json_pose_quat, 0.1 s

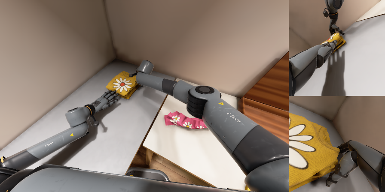R 732 106 813, 8 2 -100, 94 32 8, 96, tips 17 -12 122, 29 106 123, 6 107 125, -18 107 121. L 481 272 779, 33 -13 -94, -88 32 -35, 28, tips 59 -103 74, 33 -142 97, 6 -153 101, -22 -144 97. Base. Camera 126 8 1371, 62 7 -78, 11 -99 0
{"right": {"position": [0.732, 0.106, 0.813], "rotation": [0.025, 0.581, 0.813, 0.031], "gripper": 0.096, "thumb": [0.017, -0.012, 0.122], "index": [0.029, 0.106, 0.123], "middle": [0.006, 0.107, 0.125], "ring": [-0.018, 0.107, 0.121]}, "left": {"position": [0.481, 0.272, 0.779], "rotation": [0.100, -0.564, 0.806, -0.147], "gripper": 0.028, "thumb": [0.059, -0.103, 0.074], "index": [0.033, -0.142, 0.097], "middle": [0.006, -0.153, 0.101], "ring": [-0.022, -0.144, 0.097]}, "base": [0.000, 0.000, 0.000]}

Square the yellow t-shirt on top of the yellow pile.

{"right": {"rotation": [0.024, 0.580, 0.814, 0.031], "thumb": [0.016, -0.012, 0.122], "index": [0.029, 0.105, 0.123]}, "left": {"position": [0.482, 0.272, 0.778], "thumb": [0.058, -0.103, 0.074], "index": [0.033, -0.143, 0.097], "middle": [0.006, -0.152, 0.101]}}
